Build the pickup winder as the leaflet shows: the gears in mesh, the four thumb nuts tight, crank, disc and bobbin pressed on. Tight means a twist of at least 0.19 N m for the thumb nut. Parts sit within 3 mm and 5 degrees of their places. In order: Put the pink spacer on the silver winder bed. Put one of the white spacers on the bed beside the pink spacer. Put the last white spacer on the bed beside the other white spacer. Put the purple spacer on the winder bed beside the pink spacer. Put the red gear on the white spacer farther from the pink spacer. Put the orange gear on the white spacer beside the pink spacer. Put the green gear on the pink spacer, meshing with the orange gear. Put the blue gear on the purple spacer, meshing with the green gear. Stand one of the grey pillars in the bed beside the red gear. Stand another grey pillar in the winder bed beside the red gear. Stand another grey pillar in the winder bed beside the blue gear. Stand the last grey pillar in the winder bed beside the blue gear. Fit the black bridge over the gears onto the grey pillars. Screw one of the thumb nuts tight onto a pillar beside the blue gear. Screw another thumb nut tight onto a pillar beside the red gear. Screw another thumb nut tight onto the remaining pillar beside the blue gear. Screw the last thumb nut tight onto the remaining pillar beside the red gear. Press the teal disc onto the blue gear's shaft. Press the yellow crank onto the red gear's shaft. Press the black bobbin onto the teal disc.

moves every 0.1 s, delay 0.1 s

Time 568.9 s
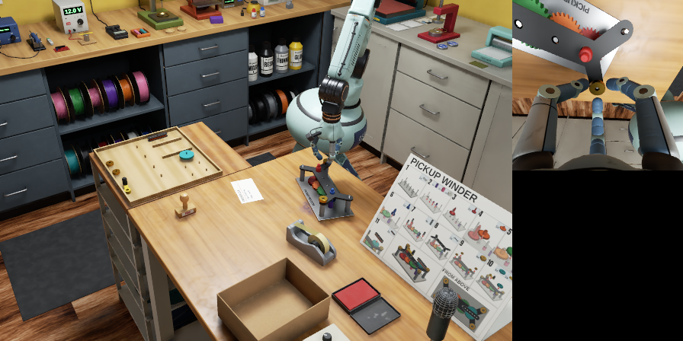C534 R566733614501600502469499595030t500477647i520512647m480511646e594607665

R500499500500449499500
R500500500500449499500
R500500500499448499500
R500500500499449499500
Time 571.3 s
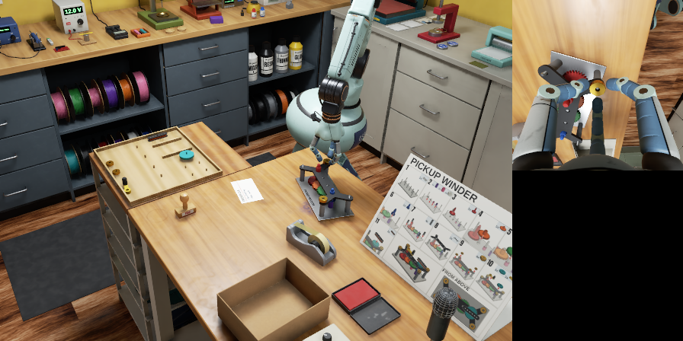C534 R566733614501600502598499521030t500477647i520512647m480511646e594606665

R500500500500460500500
R500501500500471500500
R500503500500484500500
R500506500
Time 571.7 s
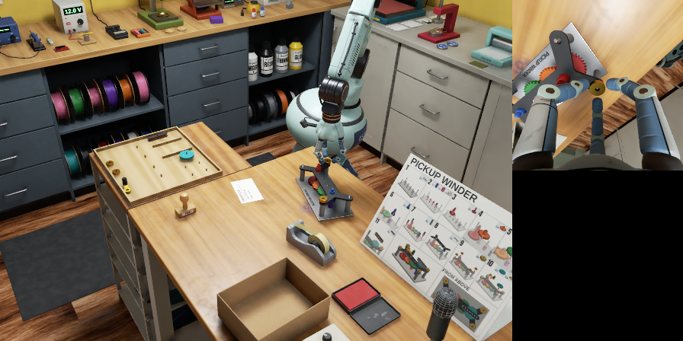C534 R566733614500600502576498565030t500477647i520512647m480511646e594607665

hold
hold
hold
Rt500505500i496498500m504498500
hold
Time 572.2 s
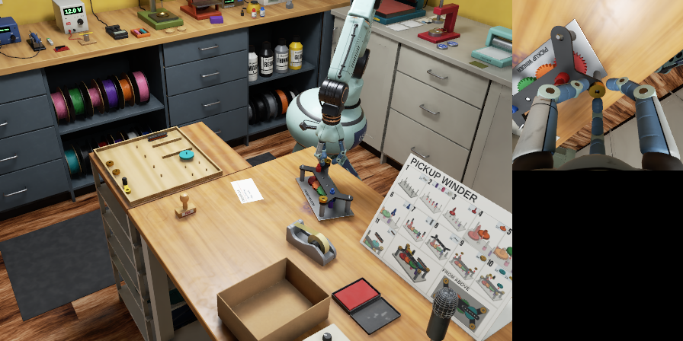C534 R566734614500600502573499569030t500477647i520512647m480511646e594607664

Rt500505500i496498500m504498500
Rt500501500i499499500m501500500
Rt500504498i496497498m505497498
Rt500508496i491495495m509494495
Rm510494495
Rt500509496i491495496m510494495
